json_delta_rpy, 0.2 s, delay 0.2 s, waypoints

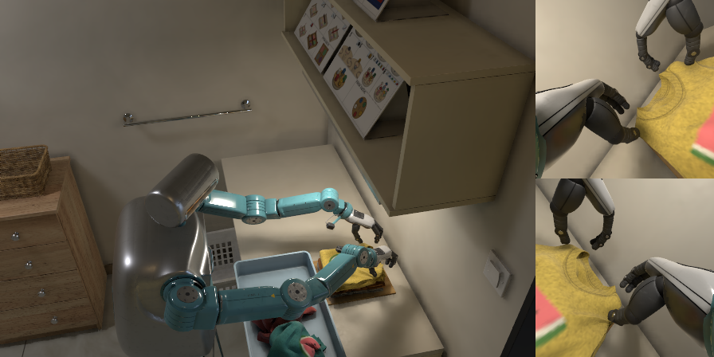R 741 7 97, 25 10 -96, 89 36 26, 48, tips 14 12 124, 21 75 125, 4 75 125. L 741 149 98, 24 -9 -97, -90 36 -26, 42, tips 15 -19 124, 21 -75 125, 4 -75 126. Base. Camera 170 -1084 1378, 13 79 -60, 98 -18 -3

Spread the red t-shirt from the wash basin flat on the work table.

{"right": {"position": {"x": -2.6, "y": -6.7, "z": 15.3}, "rotation": {"roll": 1.4, "pitch": -3.3, "yaw": 2.0}, "grip": 0.44, "thumb": {"thumb_x": 1.0, "thumb_y": 6.0, "thumb_z": 0.0}, "index": {"index_x": 0.0, "index_y": 0.1, "index_z": 0.0}, "middle": {"middle_x": 0.0, "middle_y": 0.1, "middle_z": 0.0}}, "left": {"position": {"x": -2.4, "y": 7.4, "z": 16.3}, "rotation": {"roll": -1.4, "pitch": -3.3, "yaw": -2.5}, "thumb": {"thumb_x": 0.1, "thumb_y": 0.1, "thumb_z": 0.0}, "index": {"index_x": 0.0, "index_y": -0.1, "index_z": 0.0}, "middle": {"middle_x": 0.0, "middle_y": 0.6, "middle_z": -0.4}}}
